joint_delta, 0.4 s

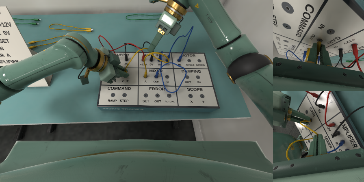R joints 69 17 -42 81 141 -139 -136, 507 -56 152, -39 47 -79, 78 -29 -55, 2. L joints 59 41 -63 126 81 -80 25, 440 47 87, 20 -56 -81, 95 32 1, 11. Torso joints 221. Base. Head 0 66. Camera 177 0 501, 40 0 -91, 0 -100 0

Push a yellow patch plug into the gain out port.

R500499500497500499499498 L490496497488490510487489 B500500500
